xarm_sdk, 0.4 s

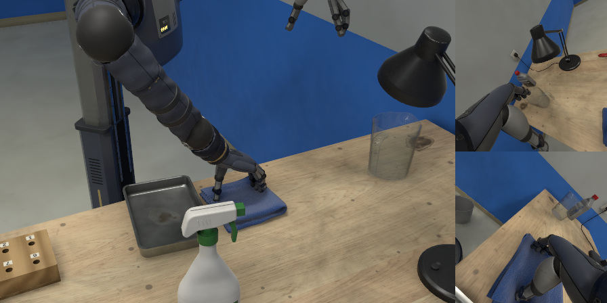R 400 -255 923, 2 1 -100, 67 74 2, 91, tips 15 -7 124, 21 99 125, 4 99 125, -13 100 122, -27 99 105. L 530 -84 1284, 0 0 -100, -100 0 0, 96, tips 15 12 123, 21 -106 124, 4 -106 125, -13 -107 122, -28 -104 102. Camera 710 -1238 1640, -28 82 -51, 95 32 0
right.set_servo_cartesian([399.7, -254.7, 923.4, 178.7, 0.3, 138.1])
right.set_gripper_position(807)
right.move_thumb(14.5, -7.1, 123.9)
right.move_index(20.8, 99.0, 125.5)
right.move_middle(3.8, 99.0, 125.2)
right.move_ring(-12.7, 99.5, 121.8)
right.move_little(-27.5, 98.7, 105.3)
left.set_servo_cartesian([529.5, -84.4, 1284.0, -180.0, 0.0, -90.0])
left.set_gripper_position(850)
left.move_thumb(15.0, 12.0, 123.1)
left.move_index(21.1, -105.7, 124.2)
left.move_middle(3.9, -106.2, 125.3)
left.move_ring(-12.6, -106.9, 121.5)
left.move_little(-28.2, -104.4, 102.2)

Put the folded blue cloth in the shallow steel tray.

right.set_servo_cartesian([398.8, -254.9, 919.6, 178.8, 0.2, 138.0])
right.set_gripper_position(776)
right.move_thumb(15.2, -2.7, 124.9)
right.move_index(20.8, 97.0, 125.5)
right.move_middle(3.8, 96.6, 125.3)
right.move_ring(-12.6, 97.6, 121.8)
right.move_little(-27.6, 97.3, 106.2)
left.set_servo_cartesian([530.3, -84.2, 1283.5, -180.0, 0.0, -90.0])
